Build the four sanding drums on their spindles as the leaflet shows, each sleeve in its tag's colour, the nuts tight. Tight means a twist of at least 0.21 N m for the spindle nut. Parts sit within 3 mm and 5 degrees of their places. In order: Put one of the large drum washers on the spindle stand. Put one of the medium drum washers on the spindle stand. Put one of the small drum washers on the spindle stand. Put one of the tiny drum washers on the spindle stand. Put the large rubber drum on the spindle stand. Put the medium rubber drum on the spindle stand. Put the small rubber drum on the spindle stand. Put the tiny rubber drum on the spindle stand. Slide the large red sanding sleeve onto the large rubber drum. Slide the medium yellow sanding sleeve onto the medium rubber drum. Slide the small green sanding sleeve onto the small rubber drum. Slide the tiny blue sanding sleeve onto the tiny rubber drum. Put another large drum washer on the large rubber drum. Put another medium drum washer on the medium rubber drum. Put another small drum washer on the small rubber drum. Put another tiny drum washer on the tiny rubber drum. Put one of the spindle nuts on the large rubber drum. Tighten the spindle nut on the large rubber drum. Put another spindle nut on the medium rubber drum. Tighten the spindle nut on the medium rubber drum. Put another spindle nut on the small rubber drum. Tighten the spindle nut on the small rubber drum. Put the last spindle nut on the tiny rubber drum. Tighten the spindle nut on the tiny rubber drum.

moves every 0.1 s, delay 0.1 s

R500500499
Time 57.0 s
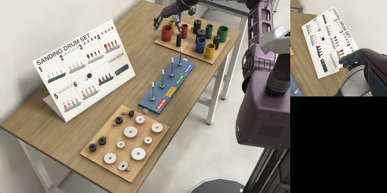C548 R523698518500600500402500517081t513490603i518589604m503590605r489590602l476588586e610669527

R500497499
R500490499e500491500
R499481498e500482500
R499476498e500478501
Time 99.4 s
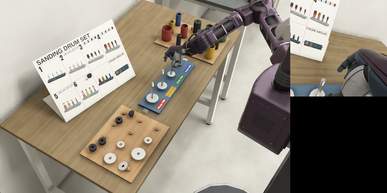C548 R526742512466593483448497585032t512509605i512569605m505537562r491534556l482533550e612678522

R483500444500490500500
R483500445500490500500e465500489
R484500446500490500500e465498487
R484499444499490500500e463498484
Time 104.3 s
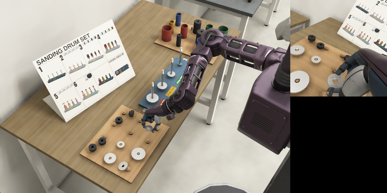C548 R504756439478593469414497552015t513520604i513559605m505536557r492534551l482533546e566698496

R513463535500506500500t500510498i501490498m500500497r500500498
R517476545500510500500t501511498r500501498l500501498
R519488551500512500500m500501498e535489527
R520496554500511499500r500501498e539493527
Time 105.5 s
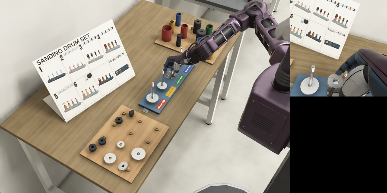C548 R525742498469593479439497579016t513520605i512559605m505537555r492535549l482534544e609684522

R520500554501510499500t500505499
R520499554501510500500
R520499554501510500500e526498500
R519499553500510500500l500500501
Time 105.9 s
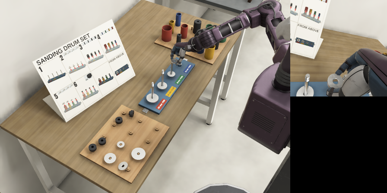C548 R533742520466593483450497587016t513520604i513559605m505537556r492535550l482534545e623684523

R519499553500510500500
R518501551500510500500
R517504546501510500500
R513508534501507500500e503503500
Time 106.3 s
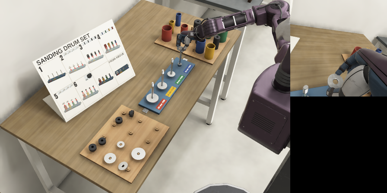C548 R542743545464593488464498593016t513520604i513559605m505537556r492535550l482534546e631684523

R508512521
R503509509
R501504502
hold
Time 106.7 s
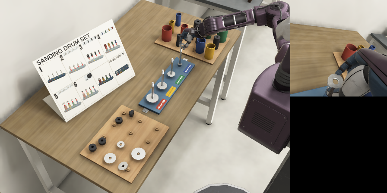C548 R545747553464593490468497595016t513520604i513559605m505537556r492535550l482534546e632686523

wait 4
R499499498
hold
hold
hold
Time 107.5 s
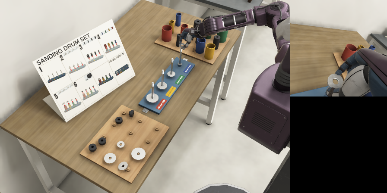C548 R545746553464593490468497595016t513520604i513559605m505537556r492535550l482534546e632686523

R499503498
R497507498
R498508498
R499507499
R500507499
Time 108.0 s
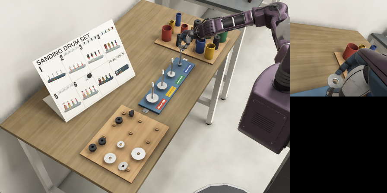C548 R544749553464593490468497595016t513520604i513559605m505537556r492535550l482534546e631687523

R500511499
R500521498
R500531498
R500538498e490518500
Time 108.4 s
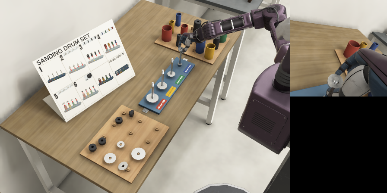C548 R544754553464593490468497595016t513520604i513559605m505537556r492535550l482534546e630689523

R500539499e490519499
R500534499e490518499
R500527498i500494499
R501519498i500495499
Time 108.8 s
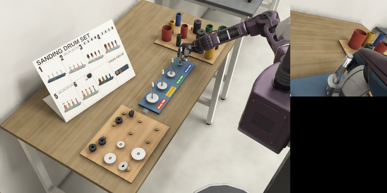C548 R544768553464593490468497595016t513520604i513559605m505537556r492535550l482534546e625697523

R500511499
R500505499
hold
hold
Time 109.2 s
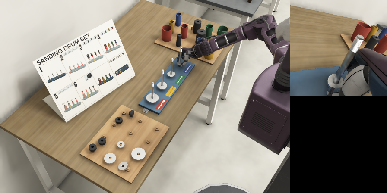C548 R544775553464593490468497595016t513520604i512559605m505537556r492535550l482534546e624701523

hold
Rt500502500i500497500
Rt500501500i500499500
Rt500498500i500502500
Rt500496500i500504500
Rt500493500i500507500m500500502r500500501l500500501
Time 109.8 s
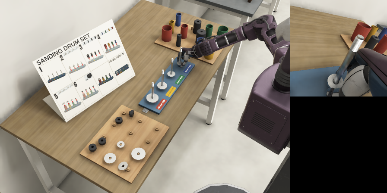C548 R544775553464593490468497595017t513519605i512560606m505537556r492535550l482534546e624701523

Rt500495500i500505500m500500504r500499503l500499502
Rm500500504r500498503
Rm500500504r500498503l501499502
R500493499r500500502l500500501
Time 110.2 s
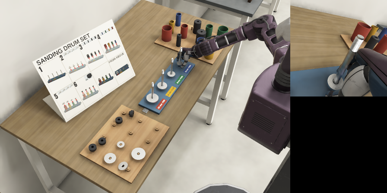C548 R544775553464593490468497595026t513513605i512566606m505536560r492534553l482533548e624701523

R500483499r500500502l500500501
R500471499l500500501
R500460498r500500501
R500453498e512473501
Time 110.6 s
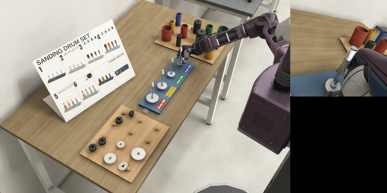C548 R544769553464593491468497595026t513513605i512566606m505536562r492533555l482533549e626697523

R500450499e511472501
R500451499l500500501e510475499
R500455498e509480499
R500461499e509482498
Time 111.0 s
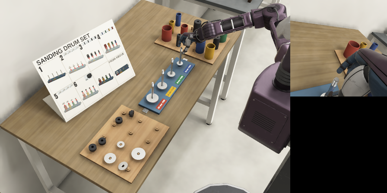C548 R544750553463593491468497595026t513513605i512566606m505536562r492534555l482533550e630687523

R500470499
R500482499
hold
hold
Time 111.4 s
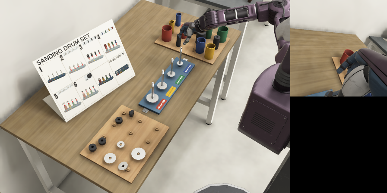C548 R544737553464593491468497595026t513513605i512566606m505536562r492534555l482533550e633681523

hold
R500499498
hold
B502498500
B506490500
B512479500
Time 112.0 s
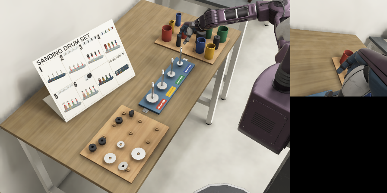C548 R544737553464593491468497595026t513513605i512566606m505536562r492534555l482533550e633681523

B519468500
B526459500
B530451500
B533445500
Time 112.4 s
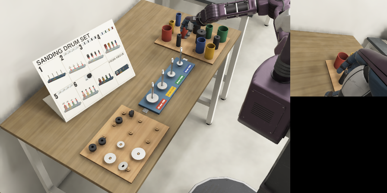C548 R547737566463593491468497595026t513513605i512566606m505536562r492534555l482533550e635681536

R499500500 B535443500
B536442500
B534444500
B532448500
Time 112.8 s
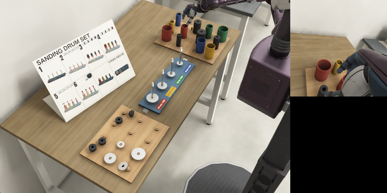C548 R551737593463593490468497595026t513513605i512566606m505536562r492534555l482533550e640681562

B528455500
B523463500
B516473500
B510484500
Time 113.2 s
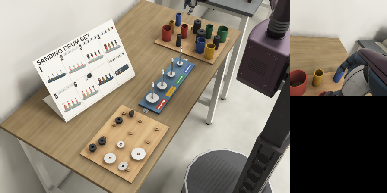C548 R555737615464593490468497595026t513513605i512566606m505536562r492534555l482533550e643681585

hold
hold
hold
hold
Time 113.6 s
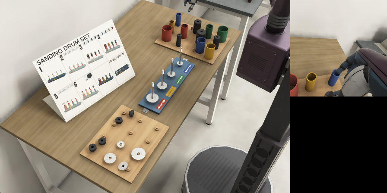C548 R555737619464593491468497595026t513513605i512566606m505536562r492534555l482533550e644681589

hold
hold
hold
hold
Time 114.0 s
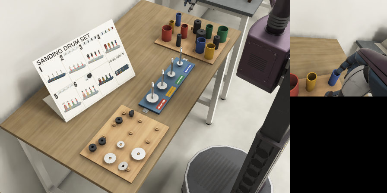C548 R556737620464593490468497595026t513513605i512566606m505536562r492534555l482533550e644681589

hold
Rt500496501i501505501m499500507
Rt500488501i504513501m499505524
Rt500481499i505519499m499527539
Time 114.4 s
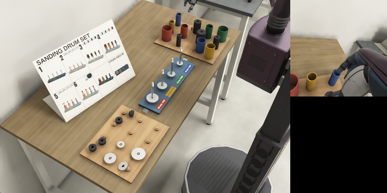C548 R555737619464593490468497595027t513512605i512567606m505536563r492534555l482533550e644681589

Rt500481498i504517498m501546535
Ri502511498m501543520
Ri503505499m500531505
hold
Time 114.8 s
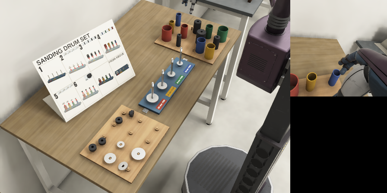C548 R555737619464593490468497595078t512491604i517588605m505575606r492534555l482533550e644681589

Rm500507499
hold
R501499498501498500500t500509501i500491501m500491499
R503499496502494499500i500488501m500488500
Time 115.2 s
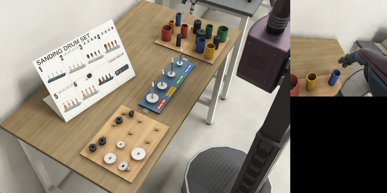C548 R555737619464593490468497595081t512489603i520589604m505589605r492534555l482533550e644681589

R505499494503489498500t500508501i500488500m500488500
R507500492503485498500t500506500i500496500m500495500
R508500490504482497500m500499500
R509499490505481497500t500509501i500498501m500497500r500500499l501500499
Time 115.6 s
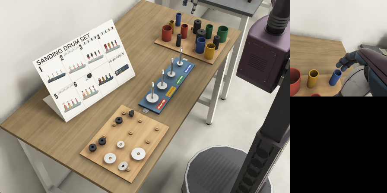C548 R557737618466594489458495591066t513498604i520576605m505577605r492534555l482533550e647681589

R508499490505480497500t500502500i500499500m500499500r500501500l501500500
R508499490505480497500t500506500i500496500m500496500r500500499l500500499
R508499489505480497500t500498500i500500499m500501500r500500501l500500501
R508499490505481497500t500498500m500501500l500500501
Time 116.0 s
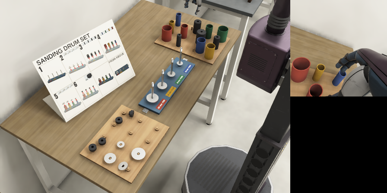C548 R561737614474596487432492573058t513505605i520575606m505575605r492534555l482533550e652681588

R508499490504481497500l500500501
R508499490504481496500i500501500e507498498
R508500490505480496500l500500499e507499498
R508500490505480497500e507500498
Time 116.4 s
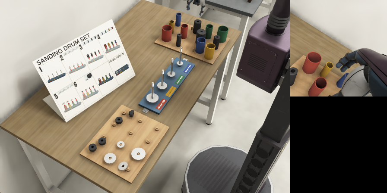C548 R565737610482598488415491552060t513503605i520575605m505576605r492534556l482533551e656681587

R508500490505480497500
R507500490505481497500
R506502491505481497500
R505502492505480497500
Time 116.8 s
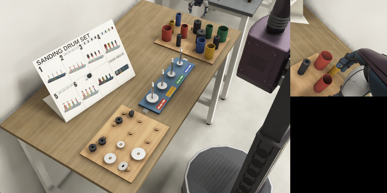C548 R568737607489599491404492526060t513503605i520576605m505576605r492534556l482533550e657682587

R505503493504480496500
R505503493504481496500
R504504493505481497500
R503504494505480497500
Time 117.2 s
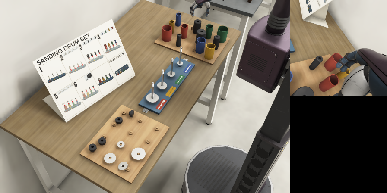C548 R571738604496600495400496499060t513503605i520576605m505576605r492534556l482533550e657683587

R505511493504483497500
R509528490503490498500e501506500
R511540488
R508538491
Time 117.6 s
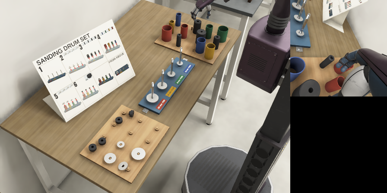C548 R572742603500600500403500478060t513503605i520576605m505576605r492534556l482533550e655685587

R504526495
R500512498
hold
hold
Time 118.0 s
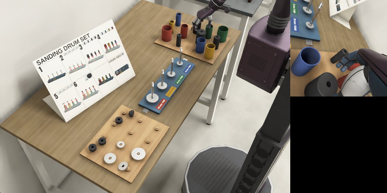C548 R575756600500600500403500476060t513503605i520576605m505576605r492534556l482533550e656688587

R500499499
R500500499
R500507499
R499515499
R499521499
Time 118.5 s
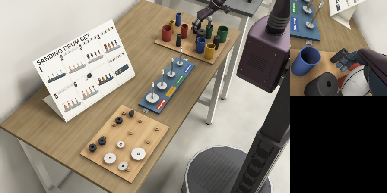C548 R575757600500600500403500476060t513503605i520576605m505576605r492534556l482533550e655689587

R500520500
R500513499
R500505499500500500500
hold
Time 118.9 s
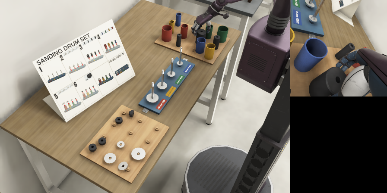C548 R575764600500600500403500476060t513503605i520576605m505576605r492534556l482533550e653692588

hold
Rt500503500i500495500m500496500
Rt500510500i500494500m500490500
Ri500494500m500495500
Rt500503500i500495500m500495500
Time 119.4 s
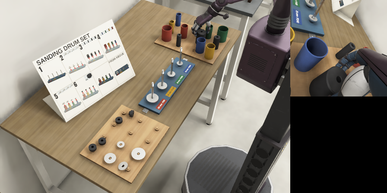C548 R575764600500600500403500476053t513506605i520572605m505572605r492534556l482533550e653692588

Rt500501500i500498501
Rt501514498i500493500m500492499r500500498l500500499
Rt502527494i499488499m500487497l501500498
Rt503533491i499485497m500485495r500500497
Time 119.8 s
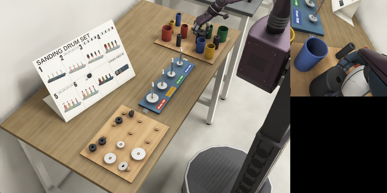C548 R575764600500600500403500476045t513510605i520568606m505568605r492534556l482533550e653692588

Rt502529493m500486496l501500498
R500494498t502527493i499484497m500485496r500500498l501500498
R500485498t501522495i499488498m500488497r500500498
R500470499t501515497i499491499m500491498r500500498l500500498e508488499
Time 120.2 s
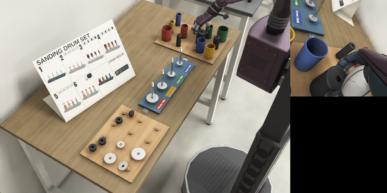C548 R575764600500600500403500476041t513513605i520567605m505566605r492534553l483533547e653692588

R500455499t501511498i499494499m500494499r500500498l500500498e509483497
R499447498t501508499i499496500m500495500r500500498e510483497
R498444496t501507500i500497500m500496500r500500498l500501499e508484497
R493447488r500501499e503483498
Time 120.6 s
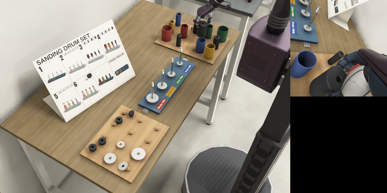C548 R575748600500600500403500476043t512511604i520567605m505566605r492533550l483533545e657686587

R486452477t501511499i500495499m500495499e498483499
R479467465500499500500t501515498i499493499m500493498r499501499l500501499e490485501
R473481457500497500500t501518497i499492499m500492498e483487503
R470493452499497500500r500501498e476488504
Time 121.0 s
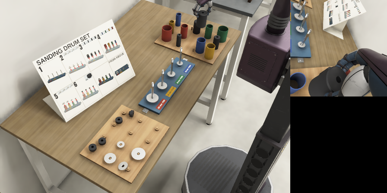C548 R570730592500600501403500476043t513511605i520567605m505566606r492534549l482534544e656679587

R469497451499497500500t501516497l500501499e471489504
R470499451t501514498i499493499r500501499e469489503
R470499450500498501500t501513498m500493498e465486501
R470499450500497501500t501512499i499494500m500494499e458485498
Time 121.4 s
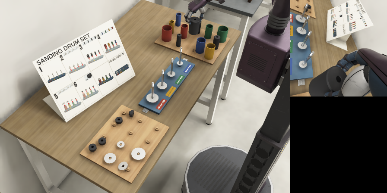C548 R558728573500600500404500473042t513512604i520567605m505566605r492535547l482535543e645674588

R469499450500497500500t501511499r500501499e455486496
R470499451500498500500e454488493
R470500450500498500500i499494499e452489490
R470499450500498501500e452490487
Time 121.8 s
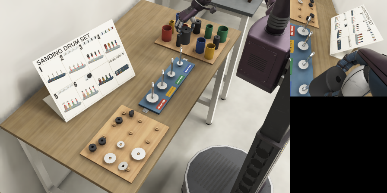C548 R545728554501600500405501469043t513511605i520567606m505566606r492536547l482535543e626668587

R470499450499498501500e452492484
R470499451499497501500t501513498e452495480
R470499451t501514498e453496477
R470499451500498500500t501515498e454496473
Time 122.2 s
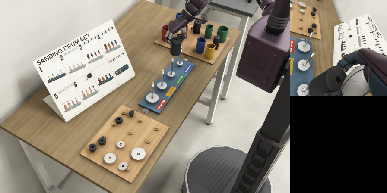C548 R533728534500600500406500466043t513511605i520567605m505566606r492536547l482535543e606665580

R470499450500498500500t501513498
R470499450500497501500
R470499450
R471500453500498501500
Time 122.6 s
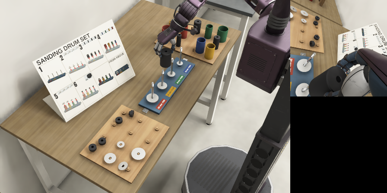C548 R520728514501600500407500463043t513511604i520567605m505566606r492536547l482535543e588664568

R472501454500497500500e467504463
R478505464e474510471
R485508475e482518483
R493507488e491516494
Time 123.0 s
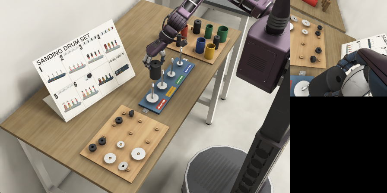C548 R510729498501600500408501460043t513511604i520567605m505566606r492536547l482535543e574667554

Rt500512498
R501500500500500501500
hold
Rt500514498m500493498
